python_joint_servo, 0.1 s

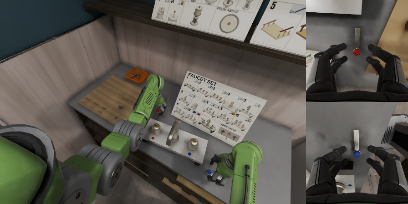R joints 2 -33 58 79 56 -131 -128, 404 -175 857, 1 13 -99, -100 7 0, 50, tips 19 -33 147, 18 33 147, -18 33 147, -18 -33 147. L joints 1 34 14 47 147 107 51, 663 201 858, 12 -1 -99, 8 100 0, 51, tips 18 34 147, 18 -33 147, -18 -33 147, -18 33 147. Torso joints 756. Base. Head 20 49. Camera 108 26 1600, 62 22 -75, 34 -94 0
right.servo_j([0.030, -0.568, 1.018, 1.379, 0.970, -2.294, -2.227])
right.gripper.move(0.050)
right.move_thumb(0.019, -0.033, 0.147)
right.move_index(0.018, 0.033, 0.147)
right.move_middle(-0.018, 0.033, 0.147)
right.move_ring(-0.018, -0.033, 0.147)
left.servo_j([0.010, 0.588, 0.253, 0.821, 2.559, 1.864, 0.889])
left.gripper.move(0.051)
left.move_thumb(0.018, 0.034, 0.147)
left.move_index(0.018, -0.033, 0.147)
left.move_middle(-0.018, -0.033, 0.147)
left.move_ring(-0.018, 0.033, 0.147)
torso.move(0.756)
base.move(0.000, 0.000, 0.000)
head.move(0.342, 0.852)

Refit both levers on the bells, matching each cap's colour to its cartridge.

right.servo_j([0.027, -0.570, 1.016, 1.384, 0.966, -2.290, -2.227])
right.gripper.move(0.051)
right.move_thumb(0.018, -0.033, 0.147)
right.move_index(0.018, 0.034, 0.146)
right.move_middle(-0.018, 0.034, 0.146)
left.servo_j([0.009, 0.576, 0.257, 0.832, 2.561, 1.860, 0.888])
left.gripper.move(0.050)
left.move_thumb(0.018, 0.033, 0.147)
left.move_index(0.018, -0.034, 0.147)
left.move_ring(-0.018, 0.034, 0.146)
